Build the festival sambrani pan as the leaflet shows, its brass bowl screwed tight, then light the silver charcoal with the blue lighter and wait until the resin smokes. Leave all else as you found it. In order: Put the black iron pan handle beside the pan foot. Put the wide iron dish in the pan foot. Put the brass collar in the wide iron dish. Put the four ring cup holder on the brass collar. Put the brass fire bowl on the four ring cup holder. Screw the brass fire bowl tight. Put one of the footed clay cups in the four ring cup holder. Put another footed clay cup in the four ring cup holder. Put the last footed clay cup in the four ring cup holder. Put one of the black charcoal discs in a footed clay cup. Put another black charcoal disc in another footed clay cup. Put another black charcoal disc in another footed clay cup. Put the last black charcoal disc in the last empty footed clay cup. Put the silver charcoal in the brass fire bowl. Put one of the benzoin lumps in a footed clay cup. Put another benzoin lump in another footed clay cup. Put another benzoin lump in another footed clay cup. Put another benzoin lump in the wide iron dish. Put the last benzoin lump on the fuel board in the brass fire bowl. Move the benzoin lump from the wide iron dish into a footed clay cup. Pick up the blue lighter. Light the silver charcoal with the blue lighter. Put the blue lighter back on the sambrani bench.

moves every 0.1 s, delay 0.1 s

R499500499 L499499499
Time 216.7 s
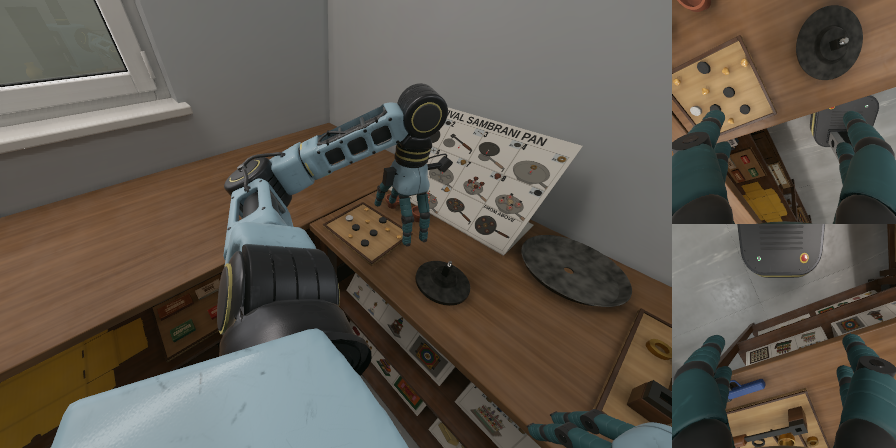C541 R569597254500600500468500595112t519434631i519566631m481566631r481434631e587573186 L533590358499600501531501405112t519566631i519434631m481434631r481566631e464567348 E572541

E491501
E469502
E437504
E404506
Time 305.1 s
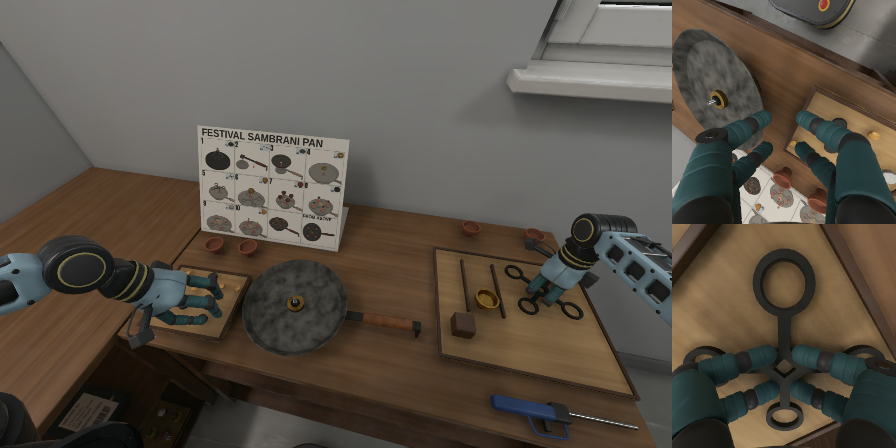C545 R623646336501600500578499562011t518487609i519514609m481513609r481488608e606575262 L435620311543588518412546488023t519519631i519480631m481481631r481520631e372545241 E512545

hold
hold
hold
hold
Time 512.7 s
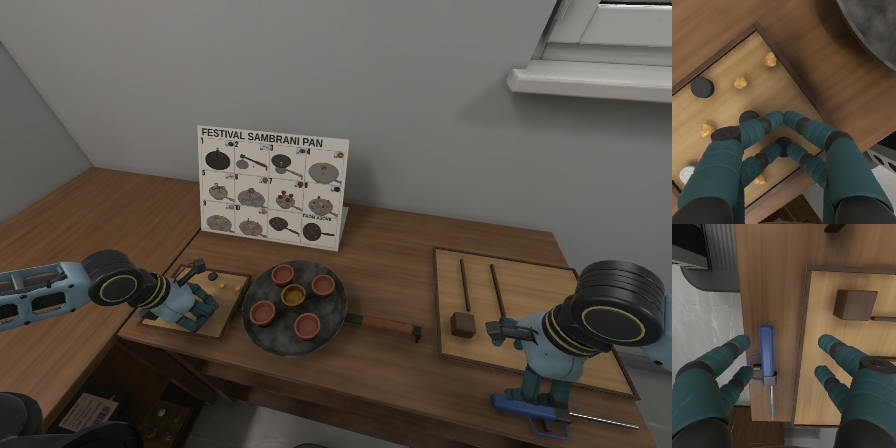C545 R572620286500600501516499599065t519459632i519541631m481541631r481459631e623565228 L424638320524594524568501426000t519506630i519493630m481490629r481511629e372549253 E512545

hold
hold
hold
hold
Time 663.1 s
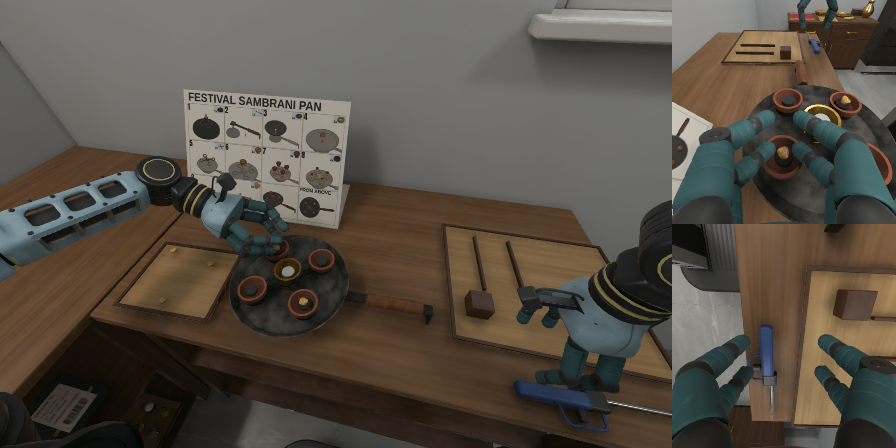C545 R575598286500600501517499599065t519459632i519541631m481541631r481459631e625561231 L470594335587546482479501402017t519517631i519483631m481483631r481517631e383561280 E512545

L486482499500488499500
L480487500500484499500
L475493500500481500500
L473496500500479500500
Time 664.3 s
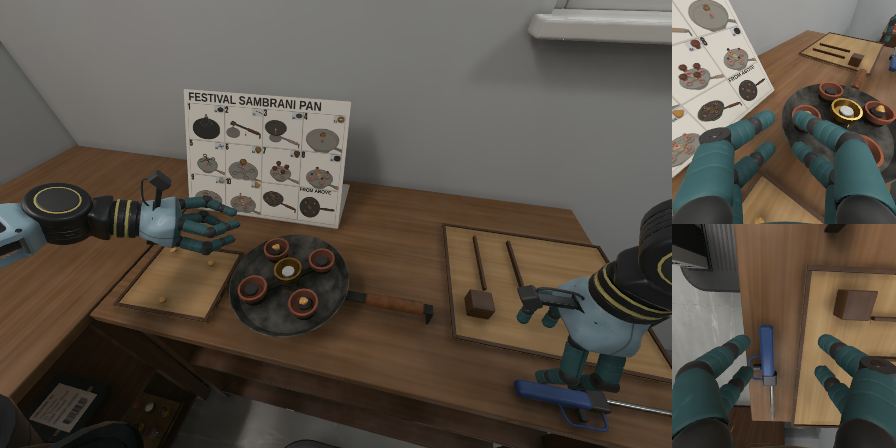C545 R575597286500600501517499599065t519459632i519541631m481541631r481459631e625561231 L447589338580546539543501410017t519517631i519483631m481483631r481517631e374549249 E512545

L476509500500477500500e502493472
L475510500500478500500e503496474
L476510500500478500500e503496477
L477511500500478500500e504492481
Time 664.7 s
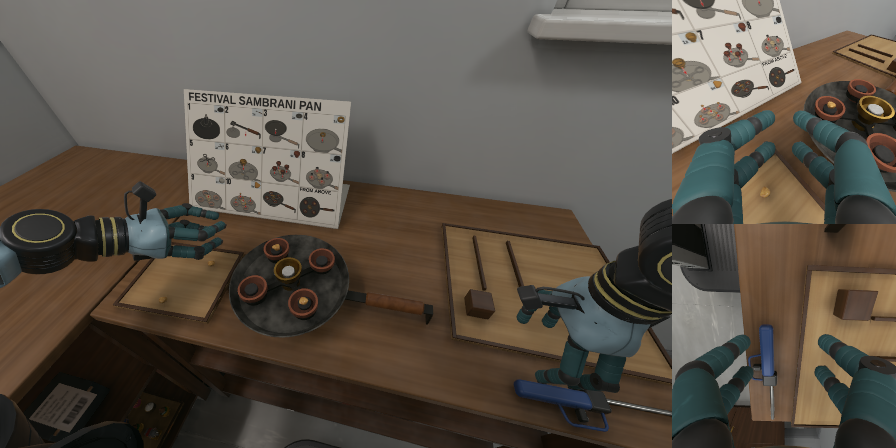C545 R575598286500600501517499599065t519459632i519541631m481541631r481459631e625561231 L439592339568546558565501424017t519517631i519483631m481483631r481517631e374546240 E512545

L480516500500480500500e503493488
L483525499500486501500
L486531499500492501500
L489533500500496500500
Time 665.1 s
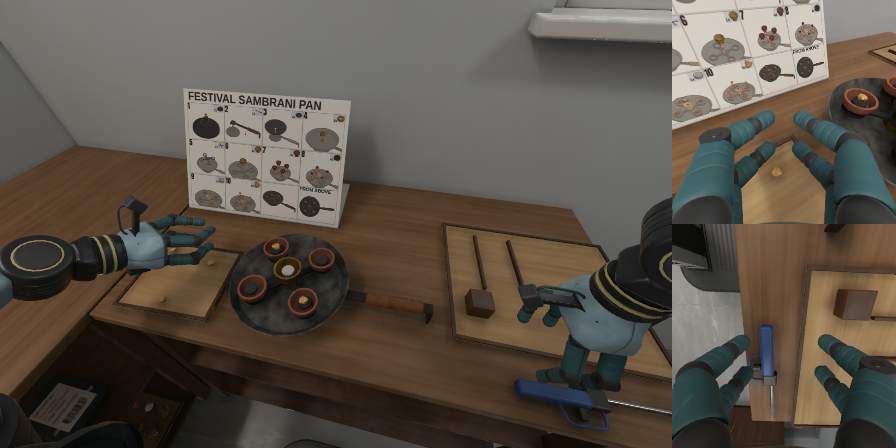C545 R575597286500600501517499599065t519459632i519541631m481541631r481459631e625561232 L432598340554546570579501438017t519517631i519483631m481483631r481517631e375545235 E512545

L493529500
L496523499
L498514498
L499507498500500501500
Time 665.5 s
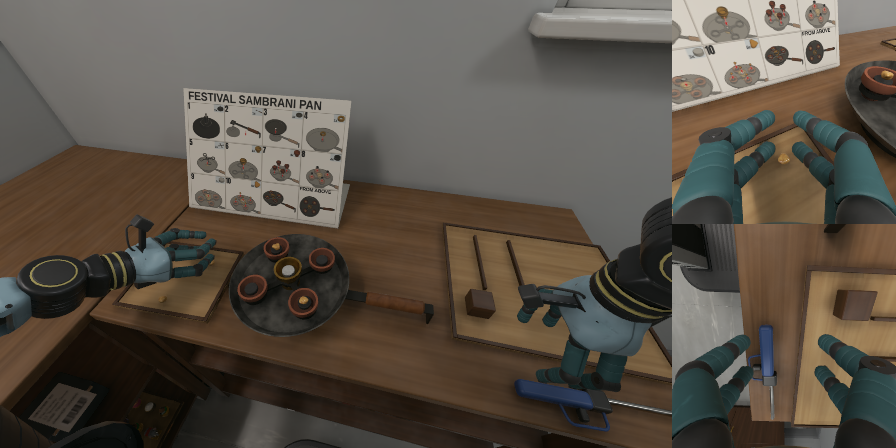C545 R575597286500600501517499599065t519459632i519541631m481541631r481459631e625561231 L430607340553545572580501440017t519517631i519483631m481483631r481517631e375551235 E512545

hold
L500501499
hold
hold
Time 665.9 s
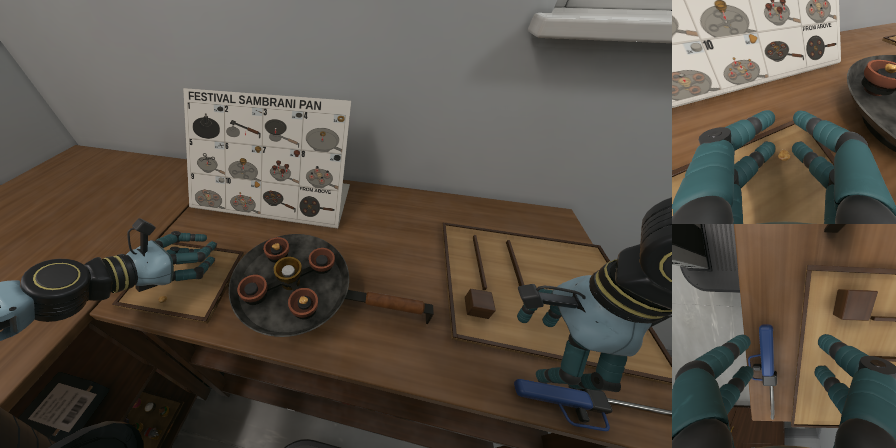C545 R575597286500600501517499599065t519459632i519541631m481541631r481459631e625561231 L429609340553546571580501440017t519517631i519483631m481483631r481517631e374552236 E512545

L500501499t500503500i500498500m500498500r500502500
L501503500
L501506500t500502500i500498500r500502500
L502509500
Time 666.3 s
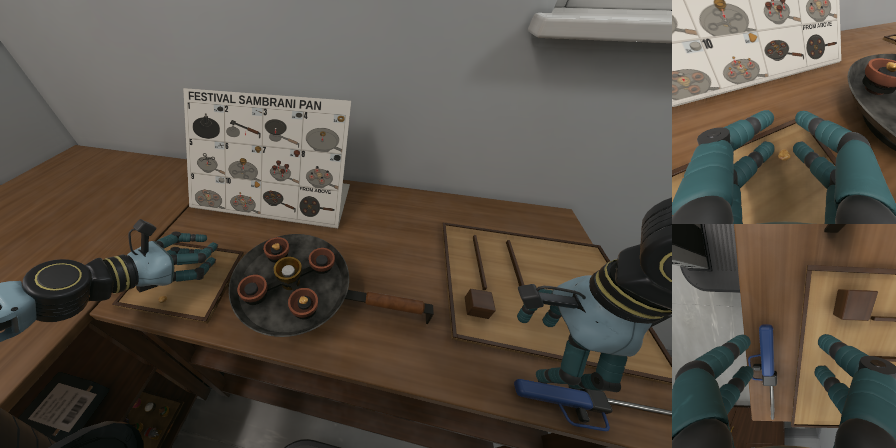C545 R575597286500600501517499599065t519459632i519541631m481541631r481459631e625561231 L430610340553546571580501440021t519519631i519482631m481482631r481518631e374552236 E512545

L501510500
L501509500
L501506500
L501504500
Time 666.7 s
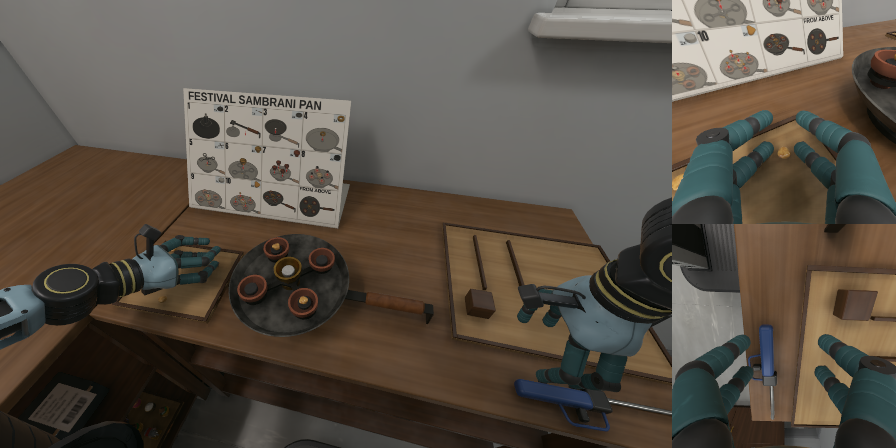C545 R575597286500600501517499599065t519459632i519541631m481541631r481459631e625561231 L430613340553546572580501440022t519519631i519481631m481481631r481519631e374555237 E512545

hold
hold
hold
hold
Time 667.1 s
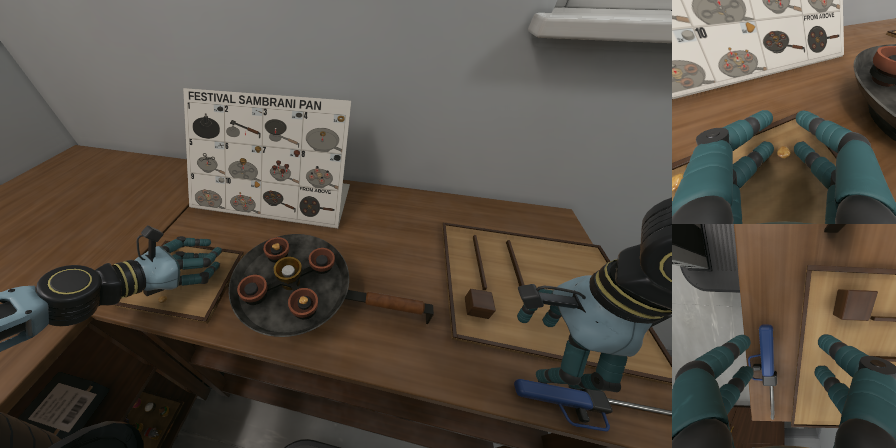C545 R575597286500600501517499599065t519459632i519541631m481541631r481459631e625561231 L430614340553546571580501440022t519519631i519481631m481481631r481519631e374555238 E512545

hold
L500500499
hold
hold
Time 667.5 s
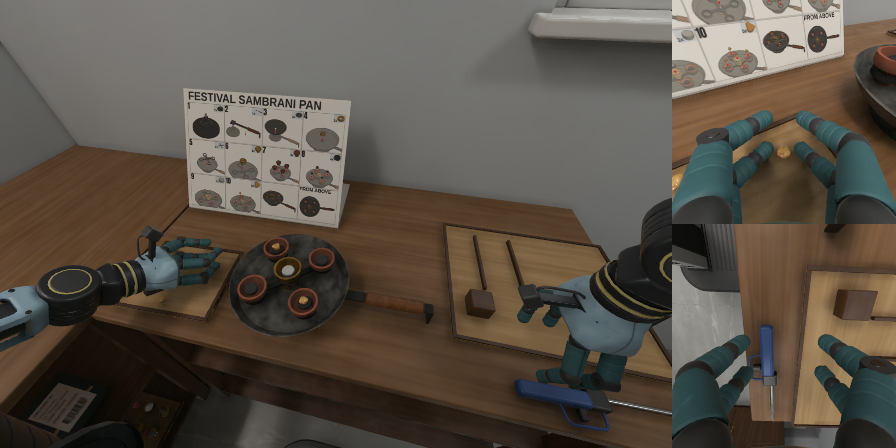C545 R575597286500600501517499599065t519459632i519541631m481541631r481459631e625561231 L430614340553546571580501440022t519519631i519481631m481481631r481519631e374555238 E512545

L500500499
hold
L500500499
L500501499
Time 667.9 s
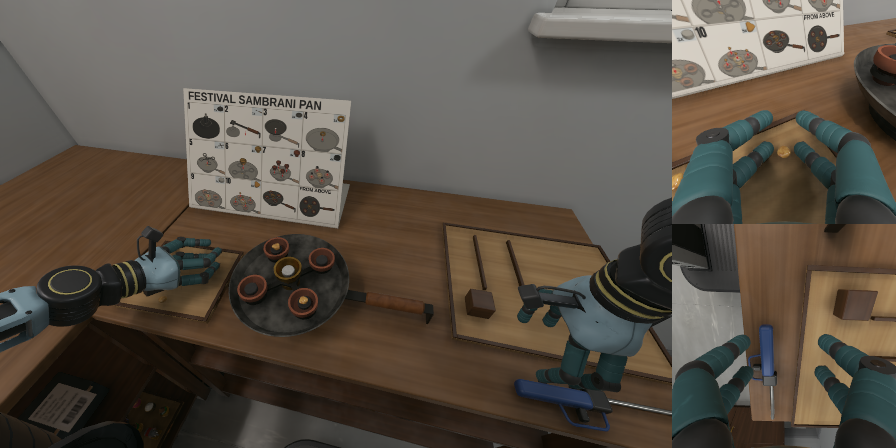C545 R575597286500600501517499599065t519459632i519541631m481541631r481459631e625561231 L430614340553546572580501440022t519519631i519481631m481481631r481519631e374555238 E512545

hold
hold
hold
hold
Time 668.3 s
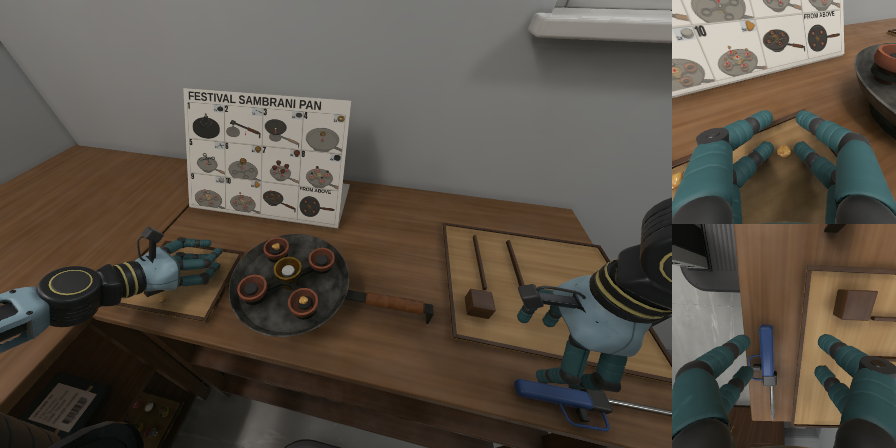C545 R575597286500600501517499599065t519459632i519541631m481541631r481459631e625561231 L430614340553546571580501440022t519519631i519481631m481481631r481519631e374556238 E512545

Lt500495500i500505500m500505500r500495500
hold
Lt500495500i500505500m500505500r500495500
Lt500495500i500505500m500505500r500495500
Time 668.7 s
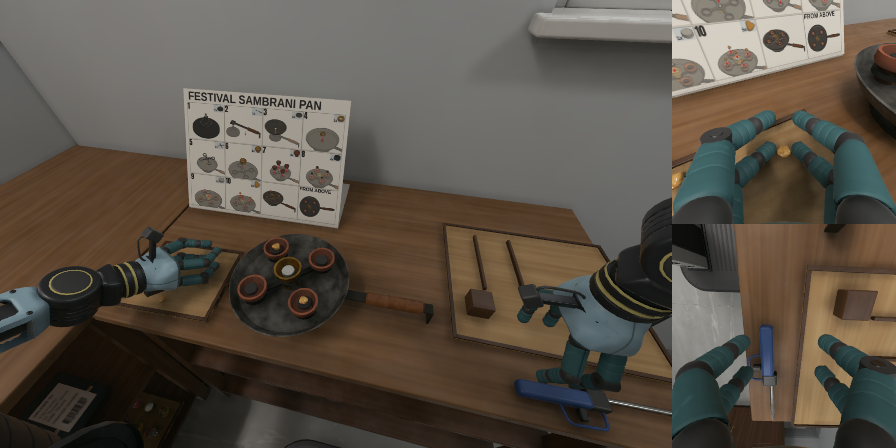C545 R575597286500600501517499599065t519459632i519541631m481541631r481459631e625561231 L430614340553546571580501440014t519515631i519485631m481485631r481515631e374556238 E512545

Lt500495500i500505500m500505500r500495500
Lt500495500i500505500m500501500r500499500
Lt500495500i500505500m500499500
Lt500495500i500505500r500500499
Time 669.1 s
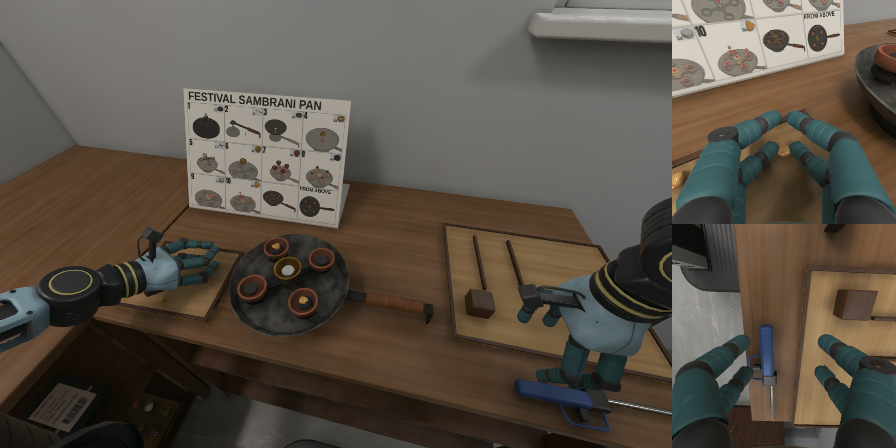C545 R575597286500600501517499599065t519459632i519541631m481541631r481459631e625561231 L430614340553546571580501440003t519509631i519490631m481487632r481514632e374556238 E512545

Lt500499500i500501500m500503499r500497499
Lt500499499i500503498m500507498r500494498
L500500499
Lt500498499i500504498m500507498r500493498
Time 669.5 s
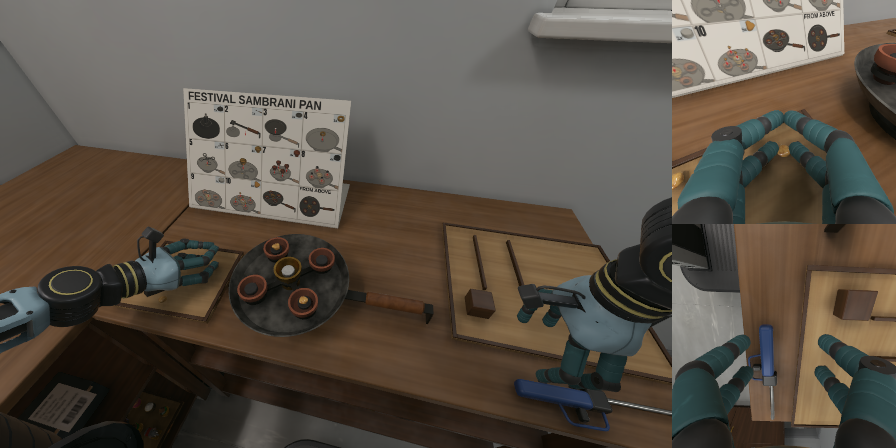C545 R575597286500600501517499599065t519459632i519541631m481541631r481459631e625561231 L430614340553546571580501440000t519507631i519493631m481487631r481513631e374556238 E512545

hold
Lt500498499
hold
Lr500494498
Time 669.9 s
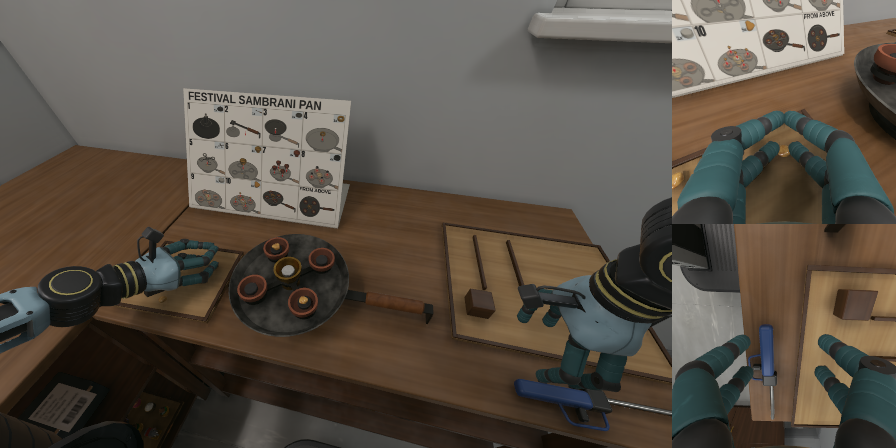C545 R575597286500600501517499599065t519459632i519541631m481541631r481459631e625561232 L430614340553546571580501440000t519507631i519493630m481488631r481513631e374556238 E512545

hold
hold
L500499499
hold
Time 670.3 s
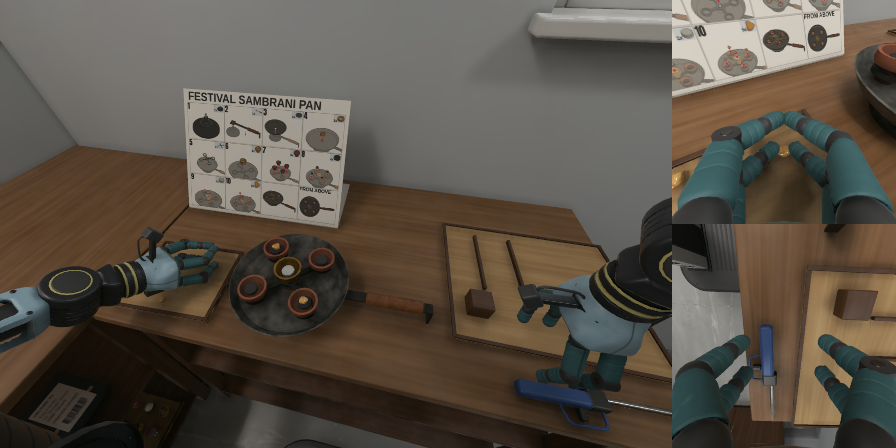C545 R575597286500600501517499599065t519459632i519541631m481541631r481459631e625561232 L430614340553546571580501440000t519507630i519493630m481488631r481513631e374556238 E512545

L500500499
hold
hold
hold
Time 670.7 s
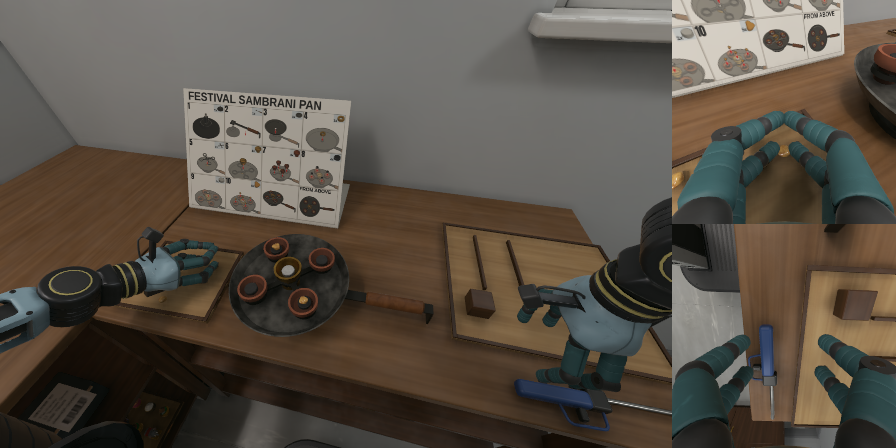C545 R575597286500600501517499599065t519459632i519541631m481541631r481459631e625561231 L430614340553546572580501440000t519507630i519493630m481488631r481513631e374556238 E512545

L500499499
L500498499i500503499m500505498
L500496499
L500495500
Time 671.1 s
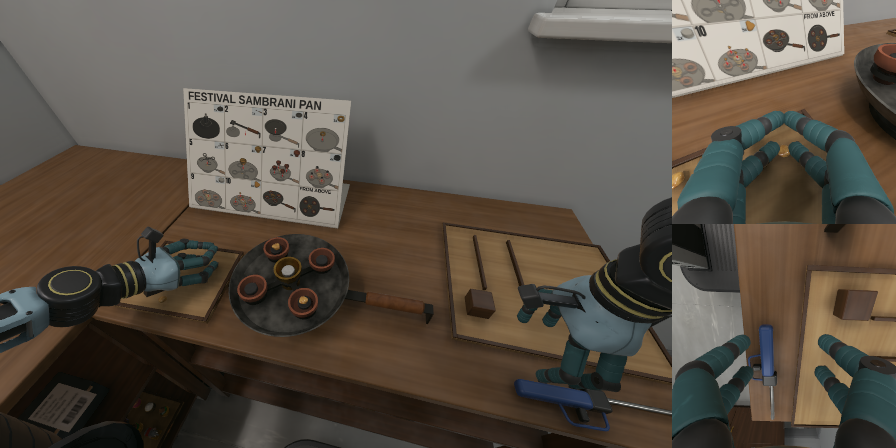C545 R575597286500600501517499599065t519459632i519541631m481541631r481459631e625561231 L430614340553546571580501440000t519507630i519493630m481488631r481513631e374555237 E512545

L500494499
L500495500
hold
L500498499
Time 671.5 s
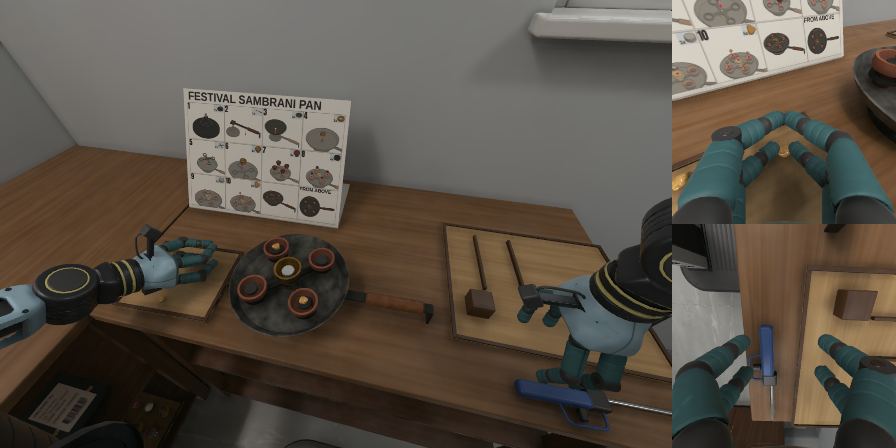C545 R575597286500600501517499599065t519459632i519541631m481541631r481459631e625561231 L430613340553546571580501440000t519507630i519493630m481488631r481513631e374554237 E512545

hold
hold
hold
hold
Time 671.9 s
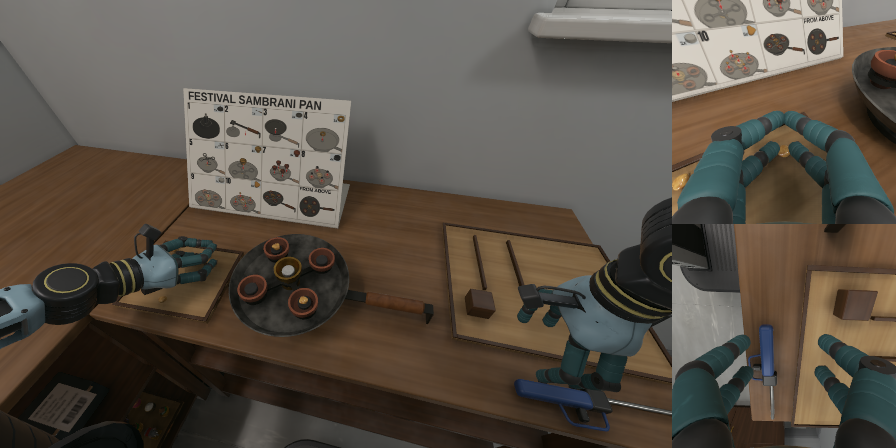C545 R575597286500600501517499599065t519459632i519541631m481541631r481459631e625561231 L430612340553546571580501440000t519507630i519493630m481488631r481513631e374554237 E512545

hold
Lr500495499
hold
Lm500505499
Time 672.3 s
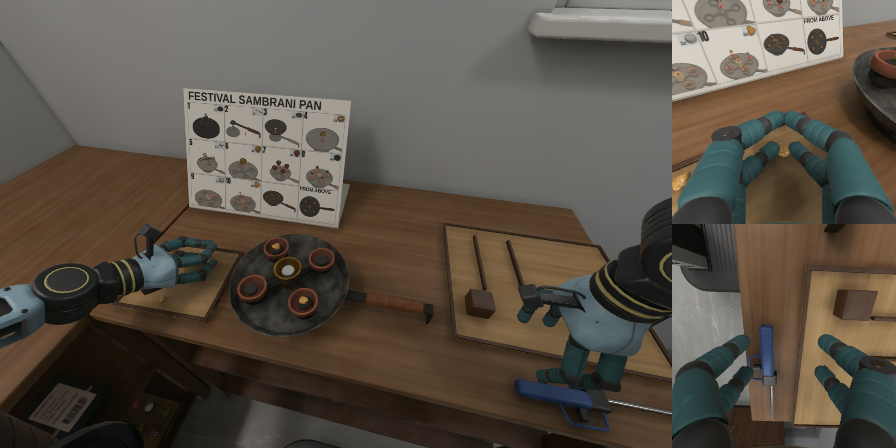C545 R575597286500600501517499599065t519459632i519541631m481541631r481459631e625561231 L430612340553546571580501440000t519507630i519493630m481488631r481513632e374554237 E512545

Lr500494498
hold
hold
hold
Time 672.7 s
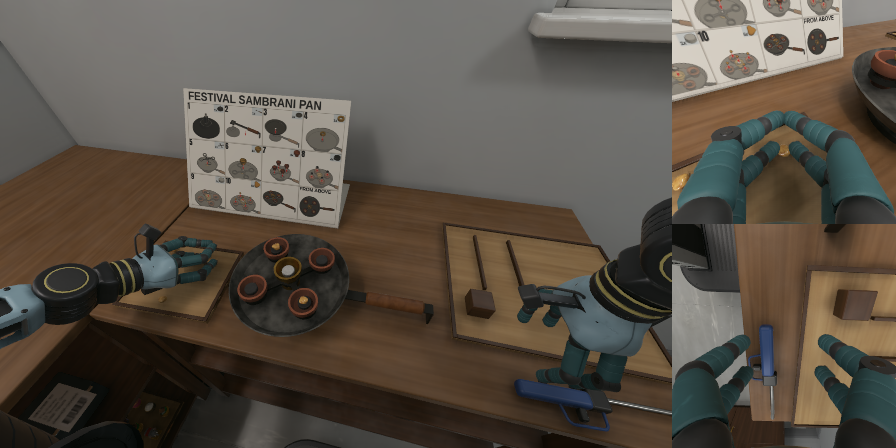C545 R575597286500600501517499599065t519459632i519541631m481541631r481459631e625561231 L430612340553546571580501440000t519507630i519493630m481488632r481513632e374554237 E512545

hold
hold
hold
hold
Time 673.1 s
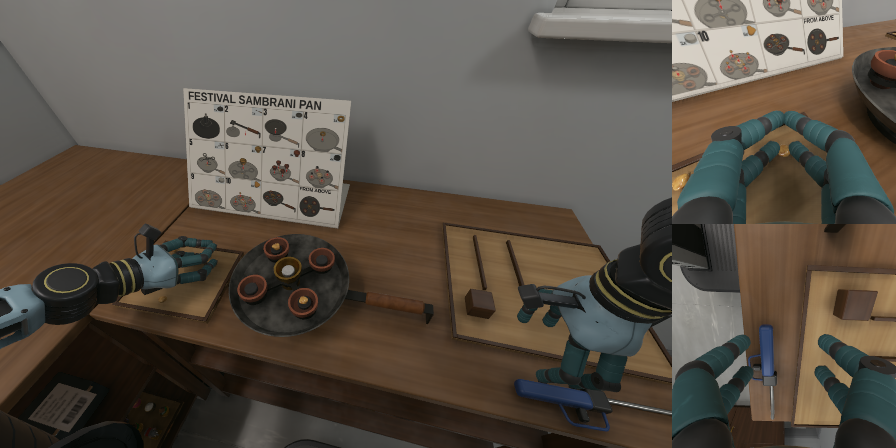C545 R575597286500600501517499599065t519459632i519541631m481541631r481459631e625561231 L430612340553546571580501440000t519507630i519493630m481488632r481513632e374554237 E512545

hold
hold
hold
hold
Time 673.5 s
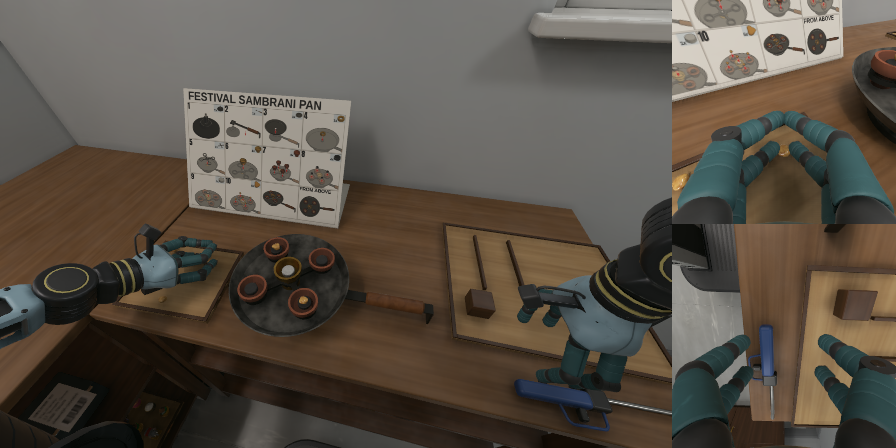C545 R575597286500600501517499599065t519459632i519541631m481541631r481459631e625561231 L430612340553546571580501440000t519507630i519493630m481488632r481513632e374554237 E512545

hold
hold
hold
L502495499
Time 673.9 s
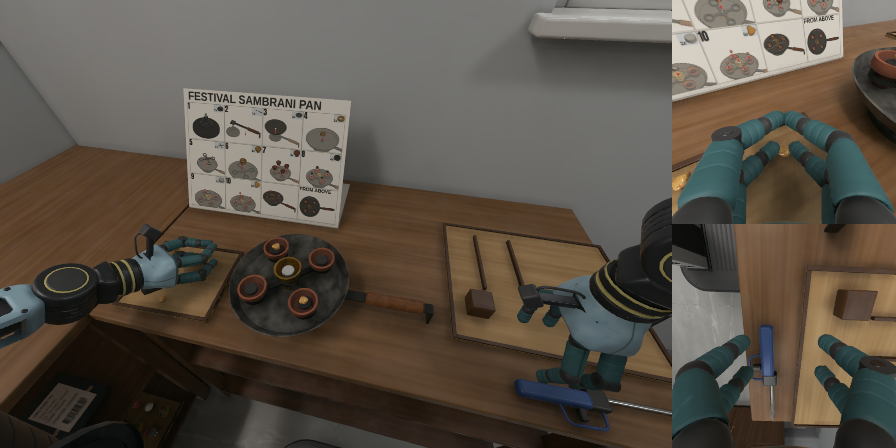C545 R575597286500600501517499599065t519459632i519541631m481541631r481459631e625561231 L430612340553546571580501440000t519507630i519493630m481488632r481513632e374554237 E512545

L504490499500501500500
L507483498500502500500
L509477497500503500500
L512469497500504500500
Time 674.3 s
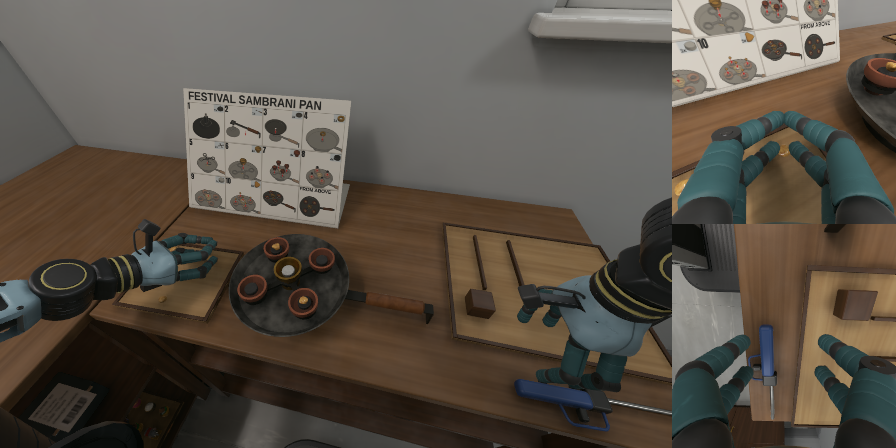C545 R575597286500600501517499599065t519459632i519541631m481541631r481459631e625561231 L431609340554546571579501439000t519507630i519493630m481488632r481513632e374552237 E512545

L515463497500504500500
L521460496501506500500
L528462495501508500500
L535468494501511499500
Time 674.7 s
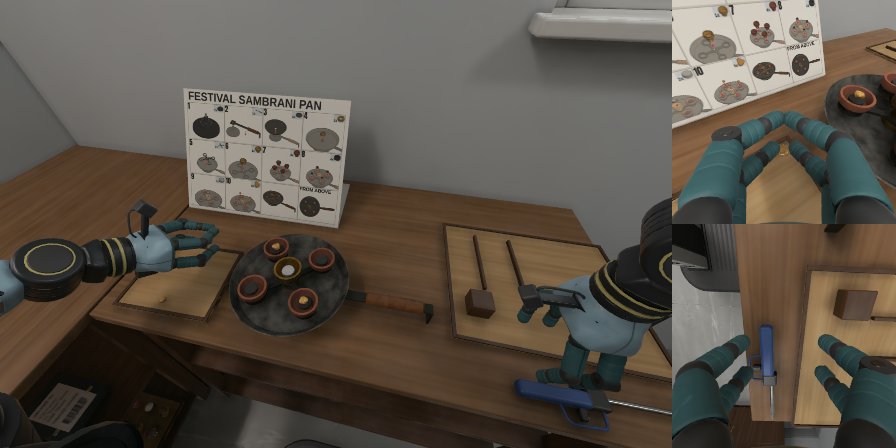C545 R575597286500600501517499599065t519459632i519541631m481541631r481459631e625561231 L436597339557546568576501435000t519507630i519493630m481488632r481513632e375545237 E512545

L541475492500513499500
L545481492500514499500
L548485491500514500500
L548488492500514500500
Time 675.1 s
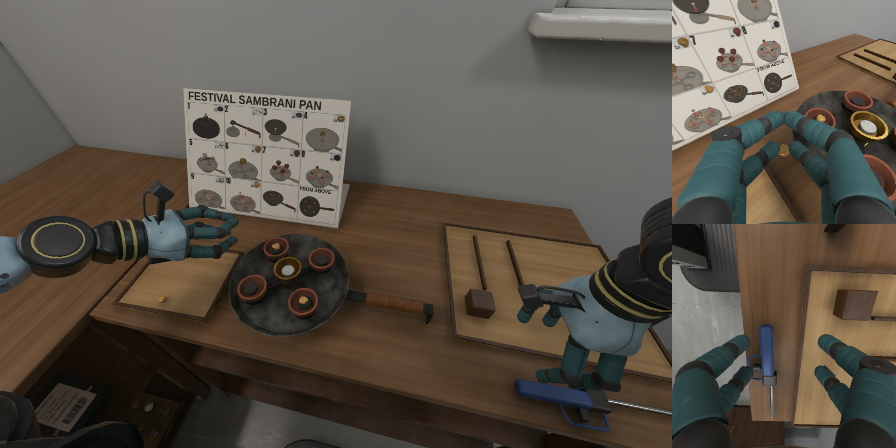C545 R575597286500600501517499599065t519459632i519541631m481541631r481459631e625561232 L450589337566546559566501425000t519507630i519493630m481488632r481513632e375541241 E512545

L549491491501513499500
L549495491501512499500
L550498491501511499500
L550500491500511500500
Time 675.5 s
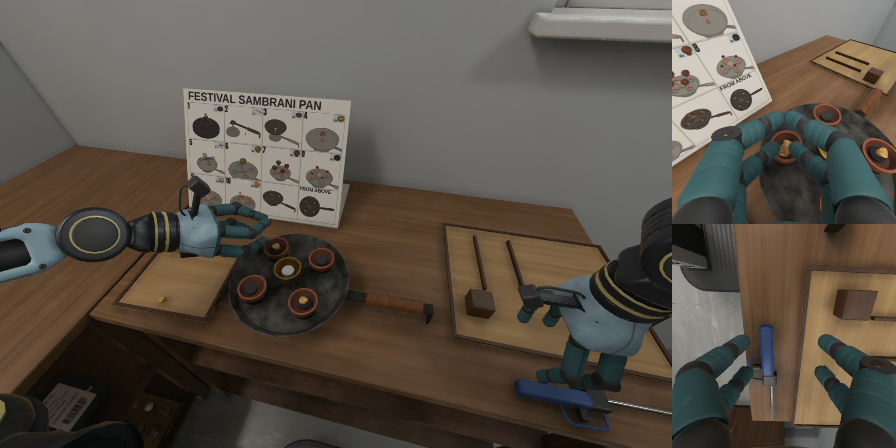C545 R575597286500600501517499599065t519459632i519541631m481541631r481459631e625561231 L468587333575546548553501415000t519507630i519493630m481488632r481513632e375542255 E512545

L550501491500510500500
L548501492500510499500
L545501493500508499500
L539504494500507499500
